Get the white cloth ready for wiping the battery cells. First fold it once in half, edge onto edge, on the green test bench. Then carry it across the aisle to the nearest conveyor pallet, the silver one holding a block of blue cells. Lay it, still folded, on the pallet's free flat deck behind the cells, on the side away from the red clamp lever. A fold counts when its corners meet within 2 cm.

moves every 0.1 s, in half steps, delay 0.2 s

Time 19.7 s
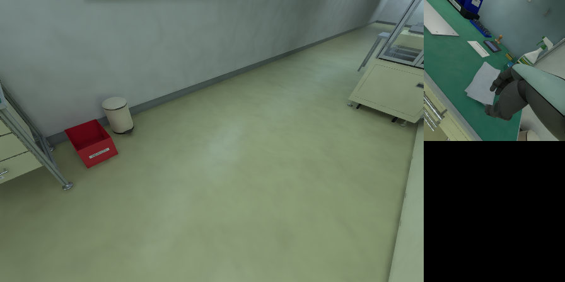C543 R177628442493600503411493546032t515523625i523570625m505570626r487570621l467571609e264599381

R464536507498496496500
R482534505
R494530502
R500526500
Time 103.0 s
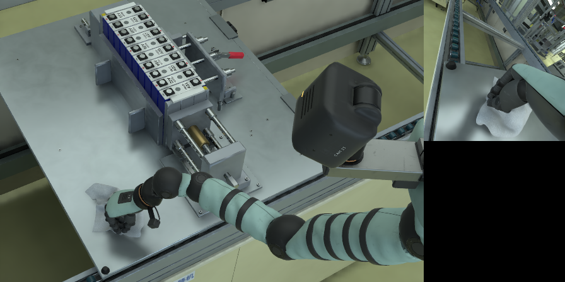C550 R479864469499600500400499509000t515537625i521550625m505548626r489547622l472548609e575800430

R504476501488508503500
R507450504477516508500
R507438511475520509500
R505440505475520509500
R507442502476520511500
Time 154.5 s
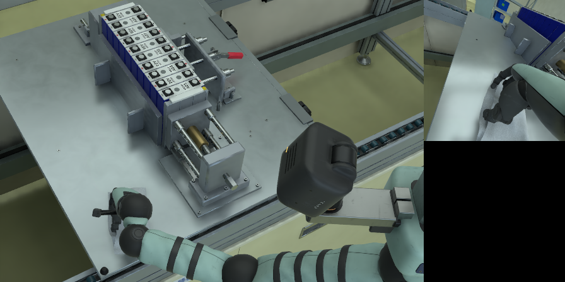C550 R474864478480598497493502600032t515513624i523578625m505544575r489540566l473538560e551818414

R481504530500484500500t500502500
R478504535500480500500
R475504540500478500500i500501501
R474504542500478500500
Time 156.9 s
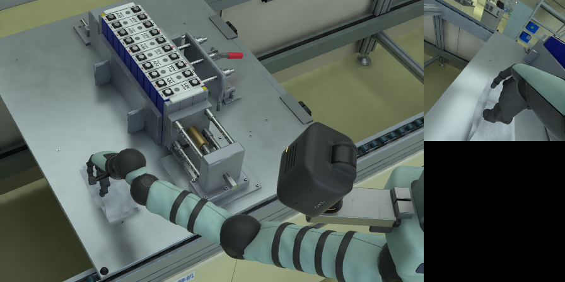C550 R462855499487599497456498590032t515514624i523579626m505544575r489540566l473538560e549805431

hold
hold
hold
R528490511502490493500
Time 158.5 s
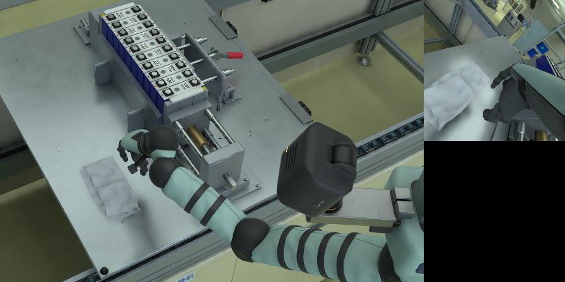C550 R485845508508599507433500574032t515514624i523579626m505544575r489540566l473538560e556813434

R529470399518508522500t500490500i501510500
R529470399521508523500t500489500i501510500
R530472395521508523500t500489500i501510500
R532470396520508522500t500489500i501510500
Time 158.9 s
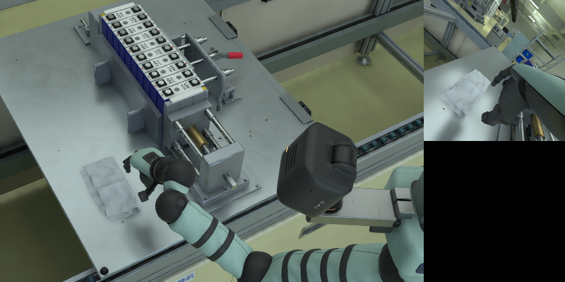C550 R490839492493598518438481576042t515507624i524586626m505544575r489540566l473538560e562827418

R529470401520506522500t500491499i501509499
R517482433514504513500
R508496475505502505500
hold
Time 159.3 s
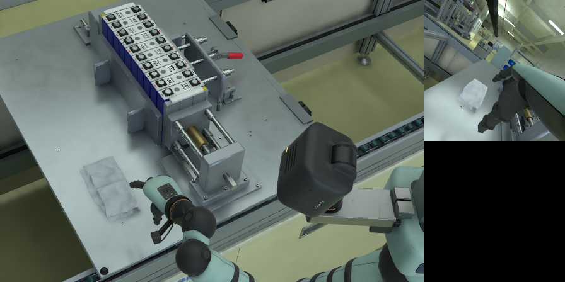C550 R496830467475590536449456574066t515491624i526601626m505544575r489540566l473538560e572838401

hold
R499500498
hold
hold
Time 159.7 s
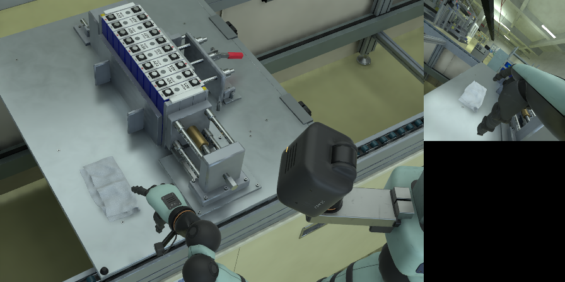C550 R497830464473588539451453573069t515489623i526603625m505544575r489540566l473538560e574840399

R499500498
hold
hold
hold
hold
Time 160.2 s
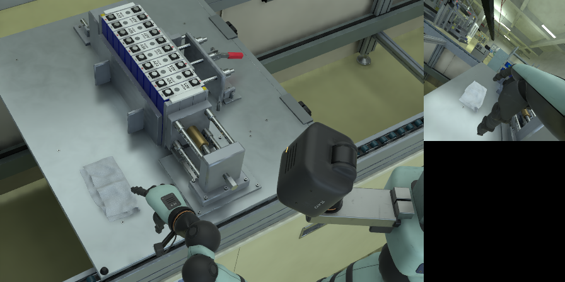C550 R497830463474588539451453573069t515489623i526603625m505544575r489540566l473538560e573839399

hold
hold
hold
hold
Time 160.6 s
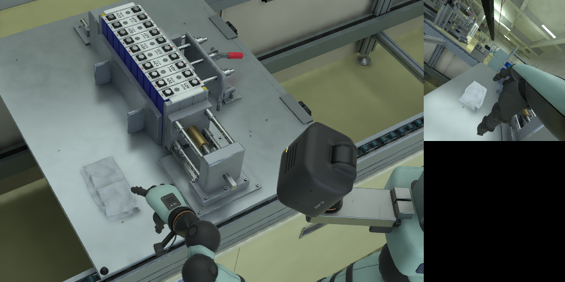C550 R497830463474588539451453573069t515489623i526603625m505544575r489540566l473538560e573839399

hold
hold
hold
hold
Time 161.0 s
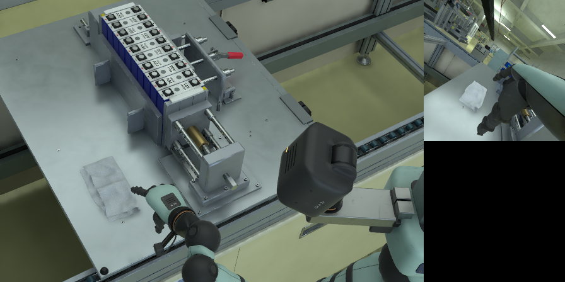C550 R497830463474588539451453573069t515489623i526603625m505544575r489540566l473538560e573839399

done
